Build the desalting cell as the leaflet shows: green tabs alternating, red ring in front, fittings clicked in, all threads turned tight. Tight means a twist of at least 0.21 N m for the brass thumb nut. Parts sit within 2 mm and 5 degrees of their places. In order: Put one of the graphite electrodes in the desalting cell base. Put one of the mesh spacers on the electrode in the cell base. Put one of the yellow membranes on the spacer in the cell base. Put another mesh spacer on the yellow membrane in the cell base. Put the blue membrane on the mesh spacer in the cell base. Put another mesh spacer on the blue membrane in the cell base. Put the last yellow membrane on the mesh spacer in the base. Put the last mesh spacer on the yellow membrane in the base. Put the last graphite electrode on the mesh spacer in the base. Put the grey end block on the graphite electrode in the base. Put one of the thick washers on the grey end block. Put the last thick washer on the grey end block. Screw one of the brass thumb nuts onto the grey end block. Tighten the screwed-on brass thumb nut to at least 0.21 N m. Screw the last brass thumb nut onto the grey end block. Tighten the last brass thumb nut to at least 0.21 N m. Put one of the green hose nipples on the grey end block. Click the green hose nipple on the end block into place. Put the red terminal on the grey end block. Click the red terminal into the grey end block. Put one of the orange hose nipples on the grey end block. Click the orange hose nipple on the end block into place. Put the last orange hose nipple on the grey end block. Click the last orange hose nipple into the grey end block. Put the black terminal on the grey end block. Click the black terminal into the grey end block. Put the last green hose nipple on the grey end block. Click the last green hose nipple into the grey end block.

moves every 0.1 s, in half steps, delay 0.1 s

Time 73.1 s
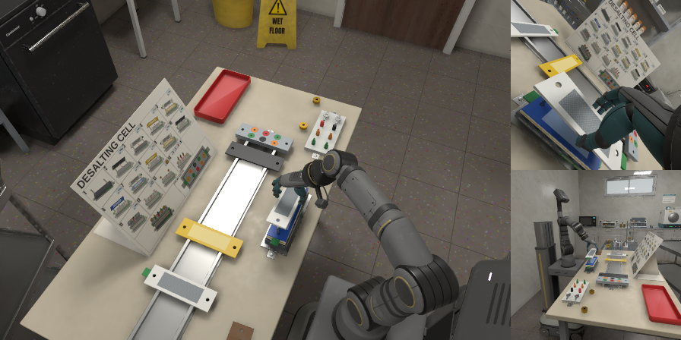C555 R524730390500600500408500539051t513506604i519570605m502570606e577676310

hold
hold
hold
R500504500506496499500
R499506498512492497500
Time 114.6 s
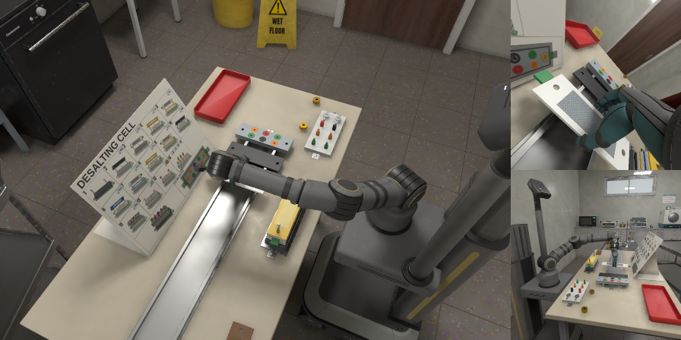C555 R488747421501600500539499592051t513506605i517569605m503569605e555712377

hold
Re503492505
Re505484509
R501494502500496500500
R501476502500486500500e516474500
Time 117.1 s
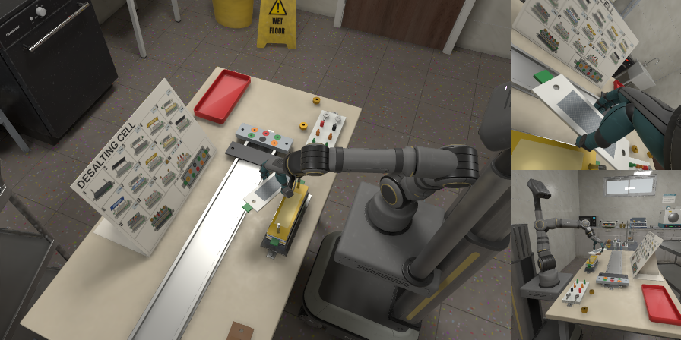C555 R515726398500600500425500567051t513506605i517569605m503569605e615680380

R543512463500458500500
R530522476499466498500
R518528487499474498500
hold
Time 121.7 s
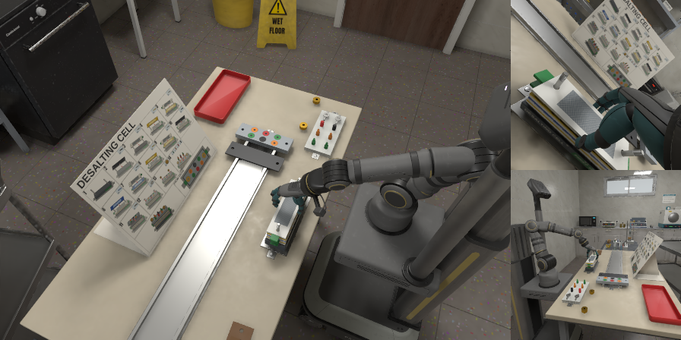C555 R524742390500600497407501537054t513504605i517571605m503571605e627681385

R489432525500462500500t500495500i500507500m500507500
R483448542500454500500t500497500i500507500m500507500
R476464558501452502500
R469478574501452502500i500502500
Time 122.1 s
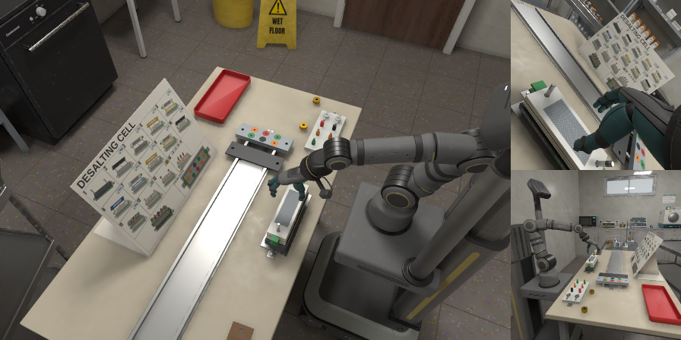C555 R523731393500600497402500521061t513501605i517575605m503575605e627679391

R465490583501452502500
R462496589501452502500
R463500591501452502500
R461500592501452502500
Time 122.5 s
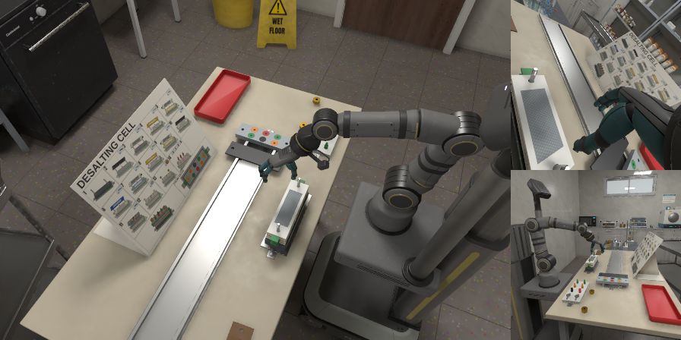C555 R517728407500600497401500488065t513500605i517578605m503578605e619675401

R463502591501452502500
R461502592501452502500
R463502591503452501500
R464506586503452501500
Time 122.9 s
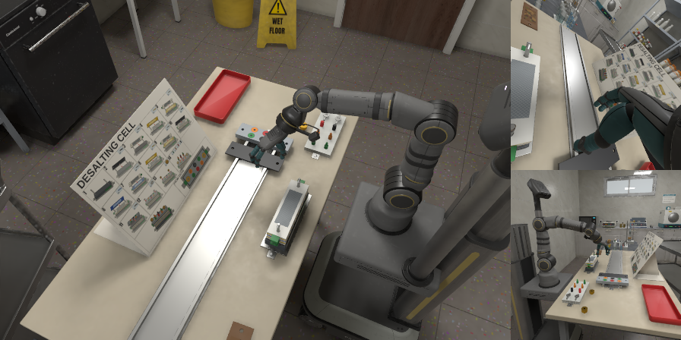C555 R511728420500600498407499464065t513500605i517578605m503578605e605674407

R468512579501454502500
R471520573501454502500
R474528566501452502500
R477538555501452502500
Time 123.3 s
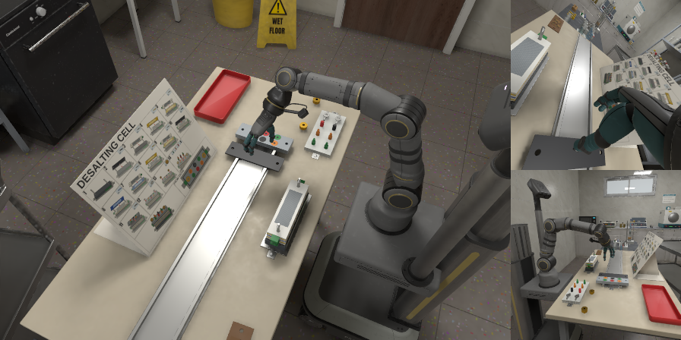C555 R505729436500600499423499436065t513500605i517578605m503578605e589677415

R481548546501452502500
R485560534501454502500
R490568527502456499500
R493570516502464499500
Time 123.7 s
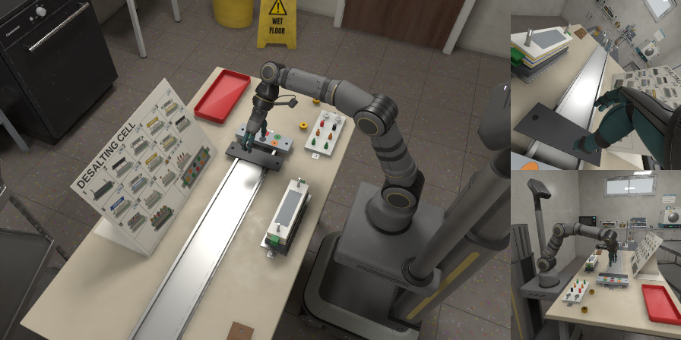C555 R501737445500600499445499417065t513500605i517578605m503578605e576685423

R498564508502474499500
R499542503500486500500
hold
hold
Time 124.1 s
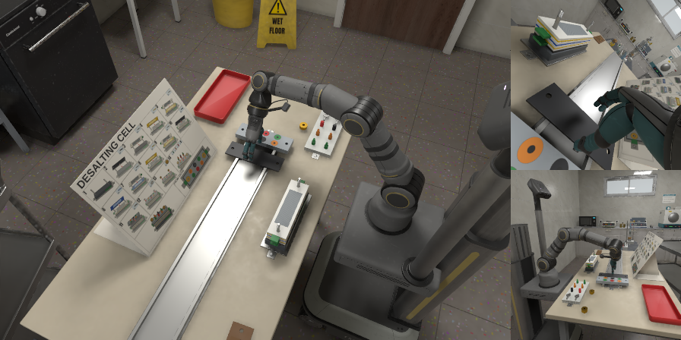C555 R500748447501600500460500408065t513500605i517578605m503578605e570690427

R500500500
hold
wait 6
R502510499
R502522499
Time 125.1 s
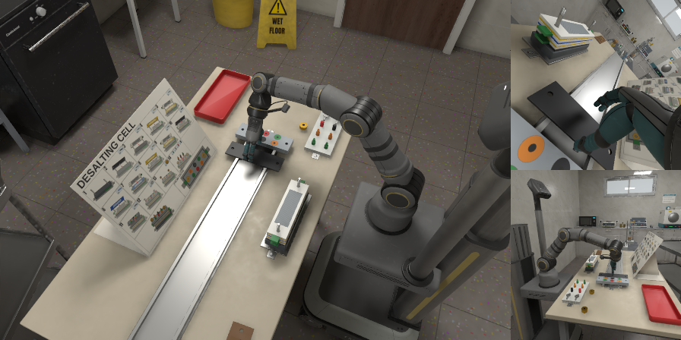C555 R500749447501600500461500408065t513500605i517578605m503578605e570690427

R502530499
R500530500
R501526502501500502500
R501520502
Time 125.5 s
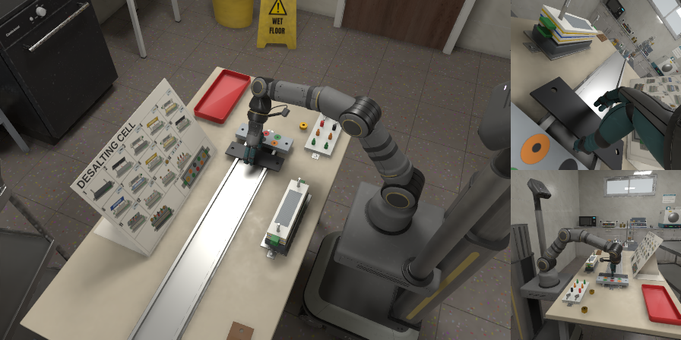C555 R500754447501600500461500408065t513500605i517578605m503578605e569690427

hold
R500504500
hold
hold
hold
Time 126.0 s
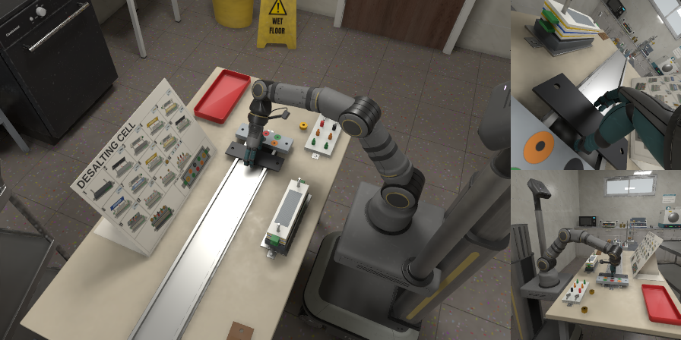C555 R500756447500600500461500408065t513500605i517578605m503578605e569691427

Rt500509500i501493501m500493501
hold
Rt500508500i500494500m500493500
Rt500506500i500497500
Rt500507499m501494499
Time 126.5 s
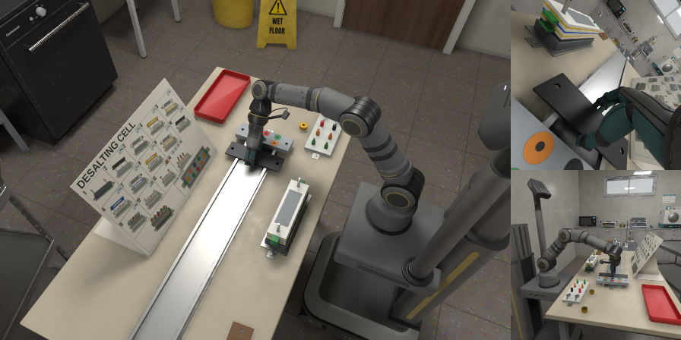C555 R500756447500600500461500408053t513507605i518573606m503572605e569691427

Rt499508499i500496499m501493499
Rt498507499m501491499
Ri499495500
Rt498508500i499494500m500491499
Ri499493500
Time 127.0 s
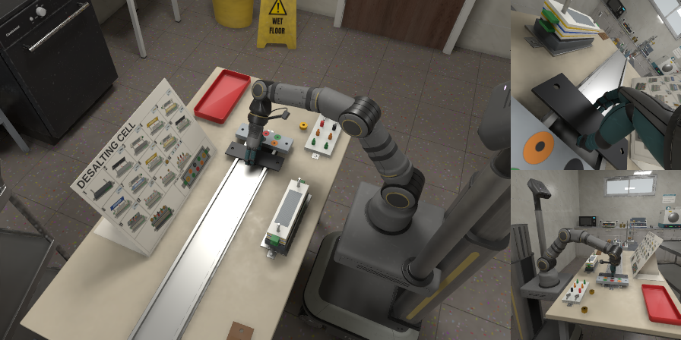C555 R500756447500600500461500408052t512506604i518571605m504570605e569691427

hold
hold
R500466500500506500500
R500434500500512500500
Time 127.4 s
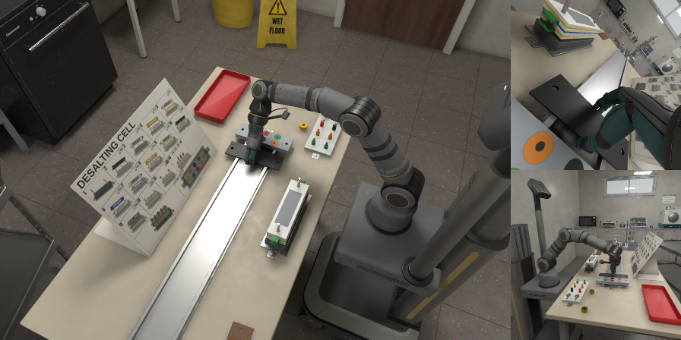C555 R500756447500600500461500408051t510504604i517569605m504569605e569691427

R502412496500524500500
R503412494498536501500
R506418487498544501500
R509426481498548501500
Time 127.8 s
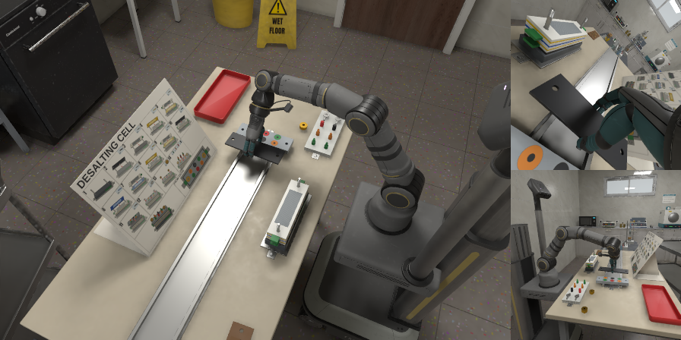C555 R500744446500600500450500413051t510504604i517568605m504569605e574686425

R514436469500548500500
R517446462500548500500
R519454454500548500500
R523462447500548500500
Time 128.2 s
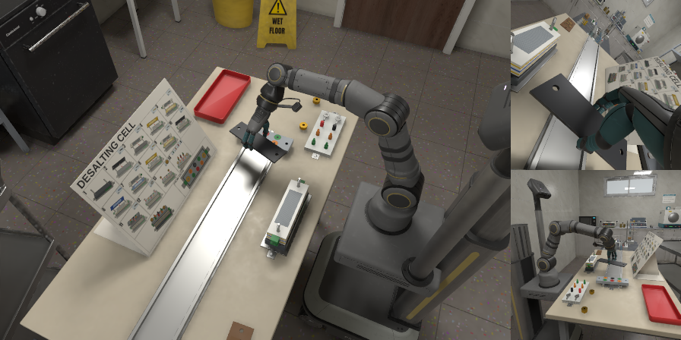C555 R502732441500600500427500431051t510504604i517568605m504569605e584679418

R526470441500548500500
R528478433500548500500
R531484426498548501500
R534490420498548501500
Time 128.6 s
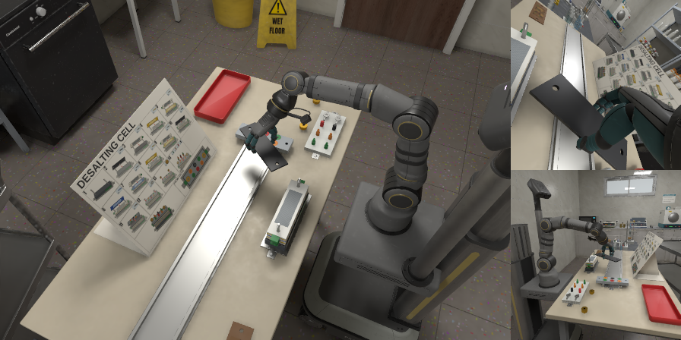C555 R506727433500600500412500452051t510504604i517568605m504569605e598675410

R535494417499548498500
R536498414499548498500
R535498413500548500500
R536498414500550500500
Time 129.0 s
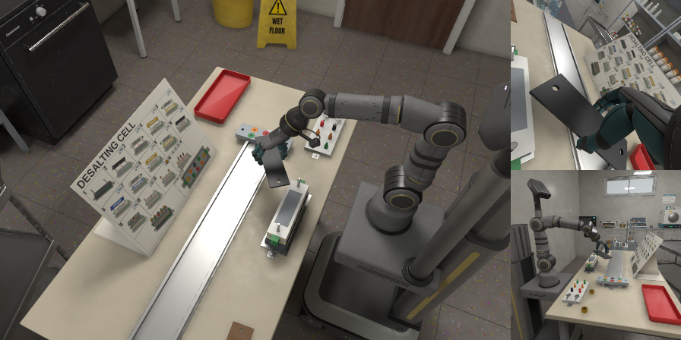C555 R513726417500600500401500483051t510504604i517568605m504569605e614674404

R536498414500550500500
R536500414497550499500
R533504418497548499500
R531510426498548501500
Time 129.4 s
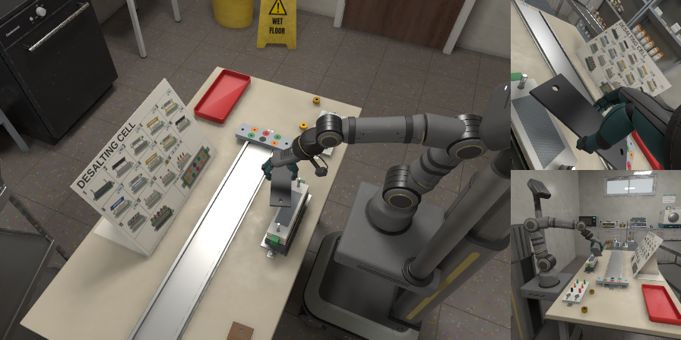C555 R518726404499600501400499509051t510504604i517568605m504569605e624677397

R521520446500540500500
R515528466500530500500
R505522485499516498500
R502512496
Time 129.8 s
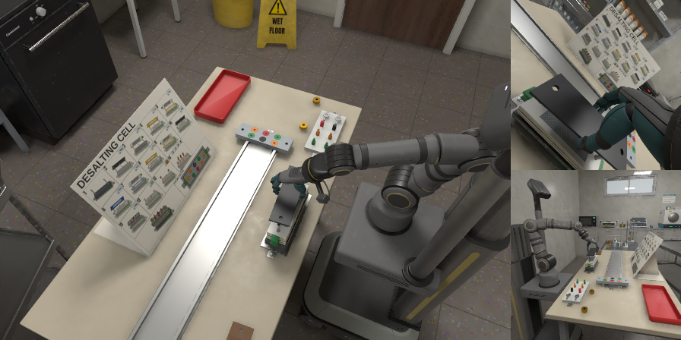C555 R523729391499600501407499536051t510504604i517568605m504569605e627679390

hold
hold
hold
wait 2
R498504501502504499500
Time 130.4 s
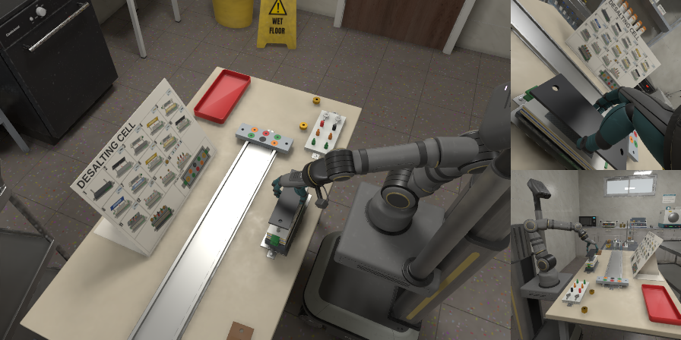C555 R524730390500600500408500539051t510504604i517568605m504569605e627679389

R497508499503506498500
R497510499503506498500
R497510499
R499508503
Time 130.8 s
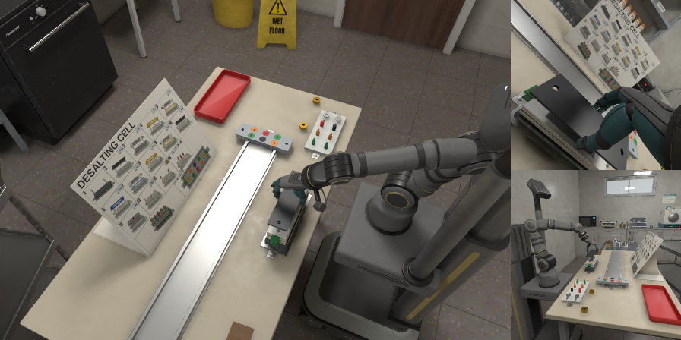C555 R524732390501600502409500542051t510504604i517568605m504569605e626679389

R498506504
R498502501
hold
R502500499
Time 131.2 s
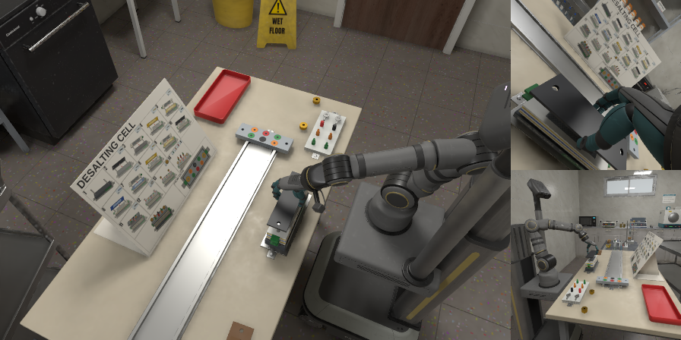C555 R523733390501600502409500542051t510504604i517568605m504569605e626679388

hold
R502500503
R499500505
hold
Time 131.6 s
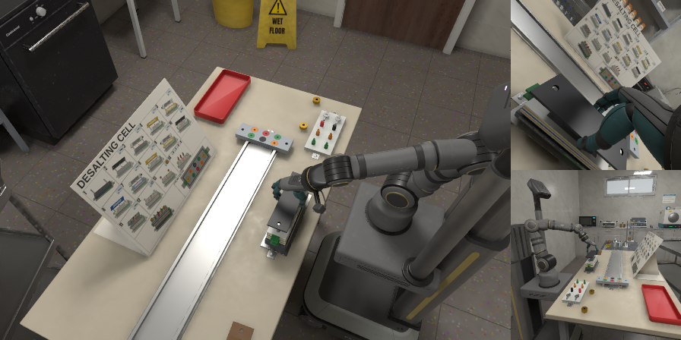C555 R524733390501600502409500542051t510504604i517568605m504569605e626679388

R499502503
R498500501
hold
hold
hold
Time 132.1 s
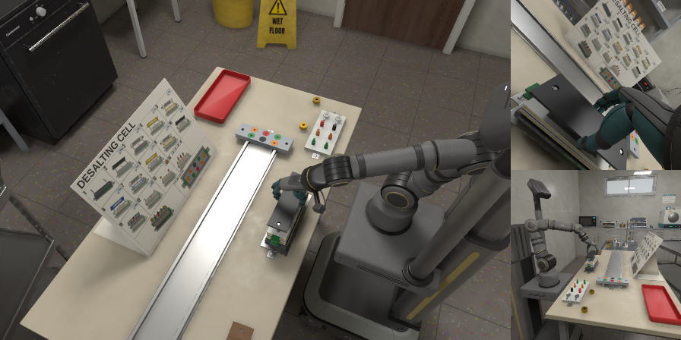C555 R524733390501600502409500542051t510504604i517568605m504569605e626679388

R501522502
R501542502
R499548503
R499538503
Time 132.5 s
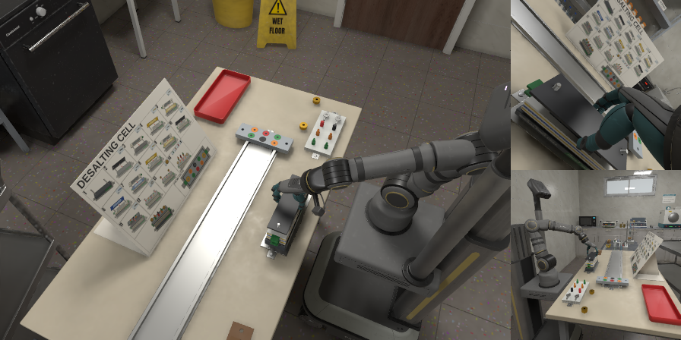C555 R524736390501600502409500542051t510504604i517568605m504569605e626679388

R499522503
hold
hold
hold
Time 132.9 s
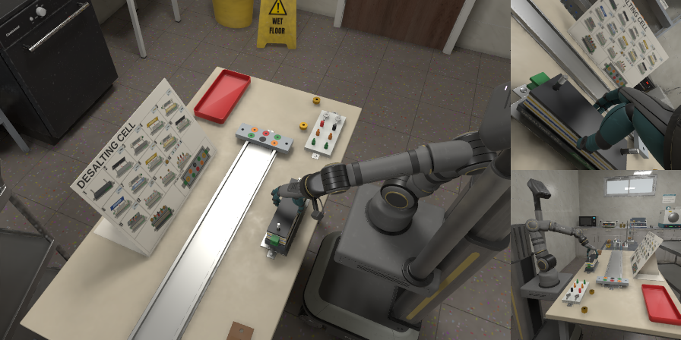C555 R524742390501600502409500542051t510504604i517568605m504569605e625679388

Rt502508500i501501500m500501500
R498494501t501503500i500501500
R499470503499494498500t500499500
R499444505499486498500t499498500i499500500
R498432520499474498500t499497500i500501500m500501500
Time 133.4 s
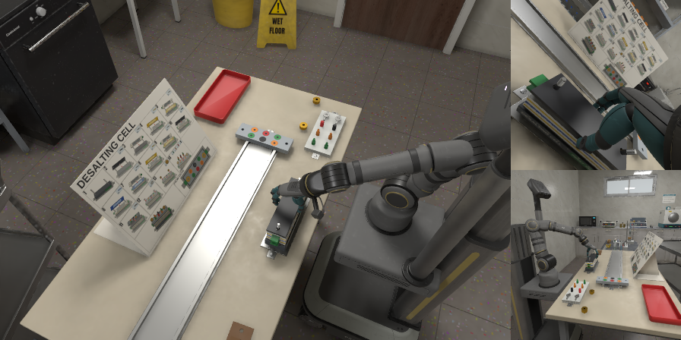C555 R524740390501600502409500541053t511504604i517570605m504571606e625679388

R493436536498464501500t500497500i500504500m500504500
R488454558498458501500t501495500i500508500m500509500
R484470576500454500500t502498500i500507500m500507500
R479484591500454500500
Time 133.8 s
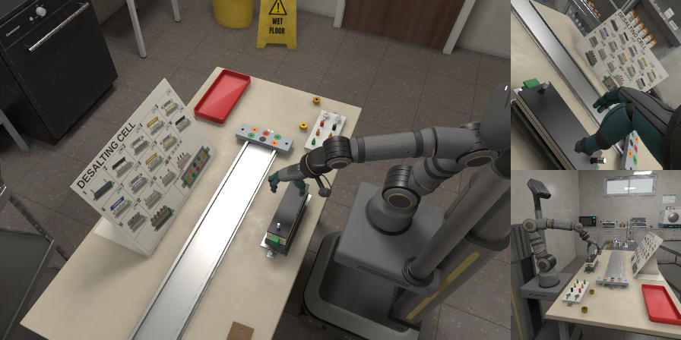C555 R523729396501600501402500520063t511500604i517576606m504576606e627678394

R480494600500454500500i501502500
R478500605500456500500
R478500605500456500500
R478500605500454500500
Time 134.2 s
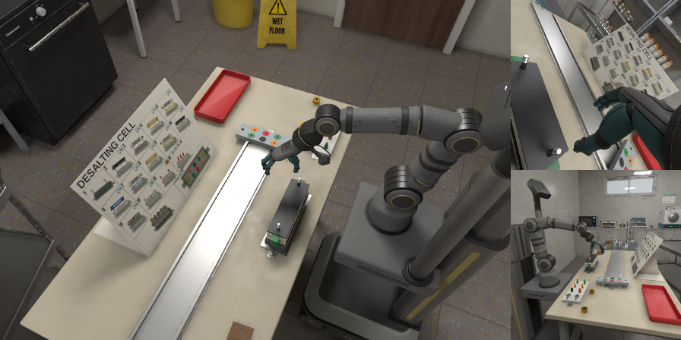C555 R519728411500600501400500496066t512500604i518579606m504578605e622676402

R478500605500454500500
R479500607500454500500
R478500605500454500500
R478500605501454502500
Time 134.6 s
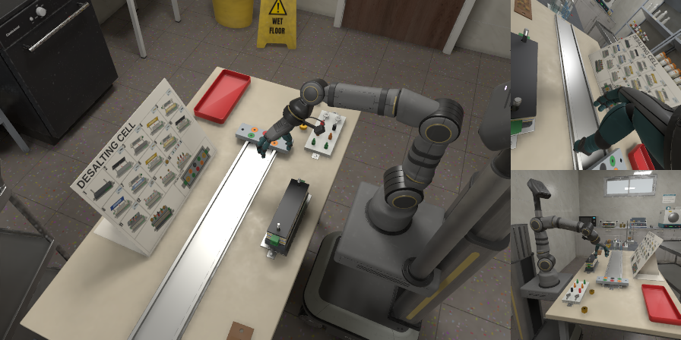C555 R515728431501600500406501466066t512500604i518579606m504578605e611674408

R477502604501454502500
R480508600500456500500
R482516592500456500500
R484526584500456500500
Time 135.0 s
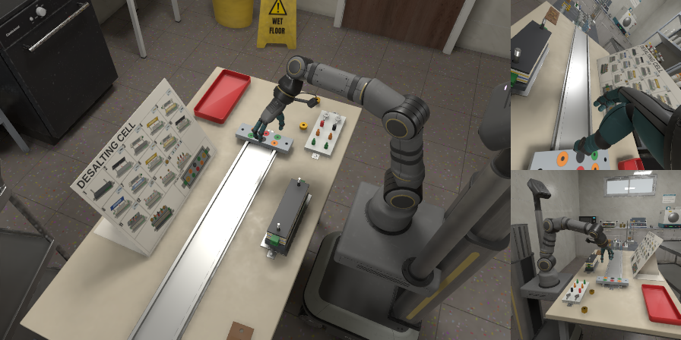C555 R512728449501600500419501442066t512500604i518579606m504578605e592676413

R487534573500454500500
R487544561498454501500
R490556550498456501500
R492568537500456500500
